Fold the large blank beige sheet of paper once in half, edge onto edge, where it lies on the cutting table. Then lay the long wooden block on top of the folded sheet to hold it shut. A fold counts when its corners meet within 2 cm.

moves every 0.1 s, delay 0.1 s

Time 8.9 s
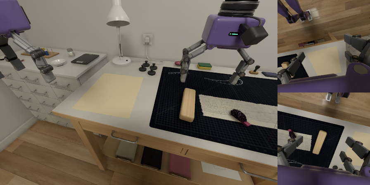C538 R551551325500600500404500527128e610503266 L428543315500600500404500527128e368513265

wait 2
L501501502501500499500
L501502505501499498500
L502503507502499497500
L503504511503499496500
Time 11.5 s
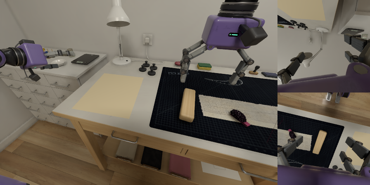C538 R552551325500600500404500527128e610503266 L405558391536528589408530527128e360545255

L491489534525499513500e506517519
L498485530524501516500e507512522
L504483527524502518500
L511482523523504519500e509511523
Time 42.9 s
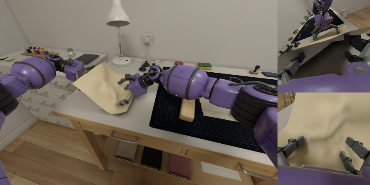C538 R472606372423561516508484598128e575555299 L445588383593535486478518404127e394558308

R501502500 L480516504500493501500
R500496500 L475519505500491502500
R500486500501500500490 L478517505500491503500
R500473499501500500485 L488510503500494502500
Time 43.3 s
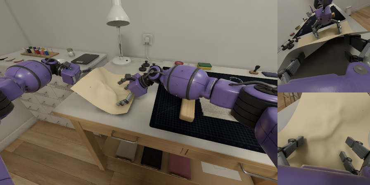C538 R473605372423562516508484598128e575554299 L437595385593537495488517402127e390560304

R500466497499500500469 L496503500
R499469497493505502500
R497478497486510504460 L500500500
R496488497477517506462
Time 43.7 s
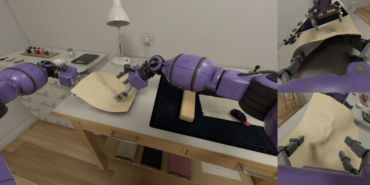C538 R472592371423561517514491599109e577546300 L435596385593538498491518402127e389560304

R496495497470522507462
R495498497466525508500e498487501
R495499497465526509474e498487501
R495499498465527509500
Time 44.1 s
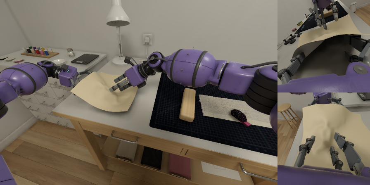C538 R470590370421559515544537582059e576540300 L435597385593538498491517402127e389560304

R496500497464526509471
R495500497464526509500
R495500497465526508475
R495503498470523507500
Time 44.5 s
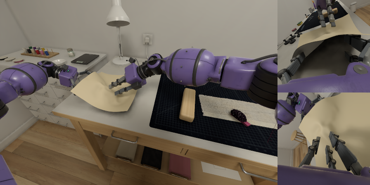C538 R468590369419557516559576529022e575535300 L435597385593538498491517402127e389560304

R495508498476518507490
R495515499485511506500
R496520500492506504500
R497522501
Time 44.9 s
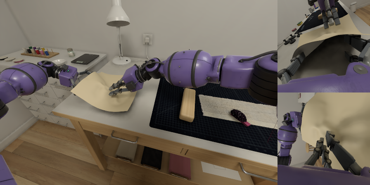C538 R466595368418554517553584490003e574538301 L435597385593538498491517402127e389560304

R497522500500500501500
R498520500
R500518500
R500515501
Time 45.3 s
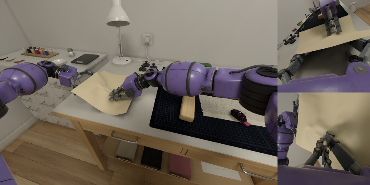C538 R465603368417553518552585489003e573546301 L435597385592538498491517402127e389560304

R500513500
R500508499
R500505499
hold
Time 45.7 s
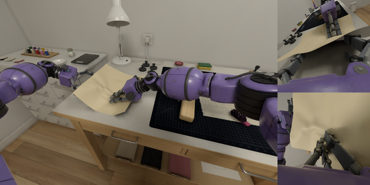C538 R465607368417553518552585489002e573548301 L435597385592538498491517402127e389560304

hold
hold
hold
hold
L507495499500503498500
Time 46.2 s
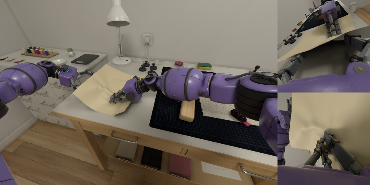C538 R465608368417553518552585489002e573548301 L435597385593538498491517402127e389560304

L515490498500505497500
L519488497499506497500
L518489496499506497500
L518490497498506496500
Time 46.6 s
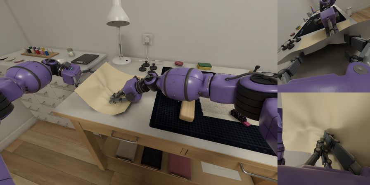C538 R465608368417553518552585489002e573548301 L442592384594534490484517403127e392560307

L518491496497506497500
L519491496495505497500
L518492496495504498500
L511495497496503499500
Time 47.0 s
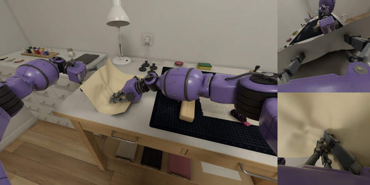C538 R465608368417553518552585489002e573548301 L450588382594529481477512403127e396561310

hold
L500500500500500499500
L499500501
hold
